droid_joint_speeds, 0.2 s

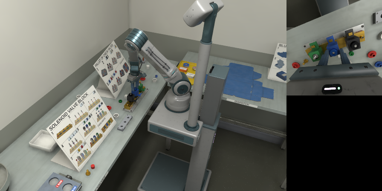R joints -34 39 -59 133 58 40 124, 408 -93 103, 0 0 -100, 21 98 0, 36. Torso joints 611. Base. Camera -261 1231 1148, 33 -73 -60, -91 -42 1

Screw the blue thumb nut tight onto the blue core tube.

[0.32, -0.29, 0.46, -0.02, -0.46, -0.30, -1.80, 0.67, 0.000, 0.000, 0.000, 0.00]
